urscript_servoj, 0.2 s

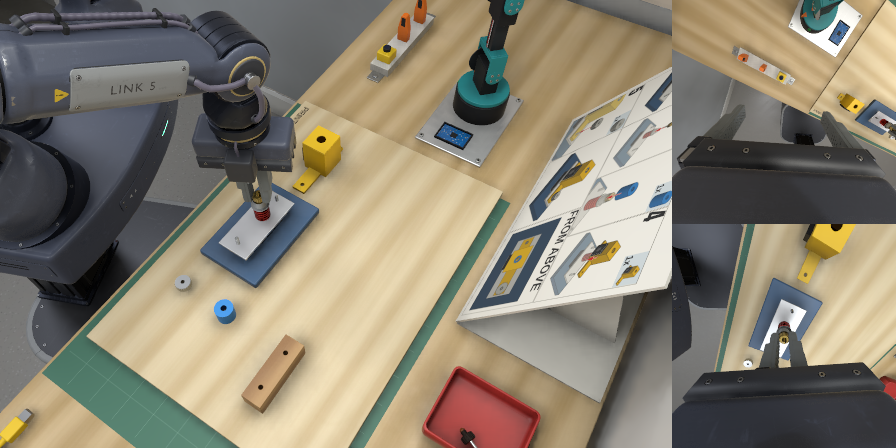R joints 13 30 42 110 -42 65 135, 405 -118 860, 0 0 -100, 99 11 0, 13. L joints -8 25 -2 68 -19 89 7, 512 252 1021, 0 0 -100, 0 -100 0, 110. Torso joints 405. Base. Camera 604 -531 1459, -12 53 -84, 98 19 -2
servoj([0.2250, 0.5241, 0.7270, 1.9124, -0.7341, 1.1270, 2.3483]) # right
rq_move(225) # right
servoj([-0.1371, 0.4335, -0.0364, 1.1931, -0.3329, 1.5540, 0.1157]) # left
rq_move(0) # left
set_torso([0.405])
set_base([0.000, 0.000, 0.0000])

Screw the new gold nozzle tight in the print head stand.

servoj([0.1705, 0.5033, 0.6533, 1.9117, -0.6974, 1.1029, 2.7535]) # right
rq_move(255) # right
servoj([-0.1364, 0.4336, -0.0366, 1.1945, -0.3326, 1.5523, 0.1155]) # left
set_base([0.000, 0.000, 0.0002])
